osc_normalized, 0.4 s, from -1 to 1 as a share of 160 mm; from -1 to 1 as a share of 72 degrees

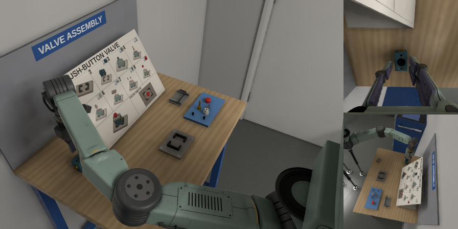R 867 23 935, 0 0 -100, -100 0 0, 42. Base. Camera 340 411 1628, 33 -67 -67, -88 -47 3

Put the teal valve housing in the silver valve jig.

[-0.002, 0.003, -0.019, 0.000, 0.000, 0.000, 0.05, 0.000, 0.000, 0.000]
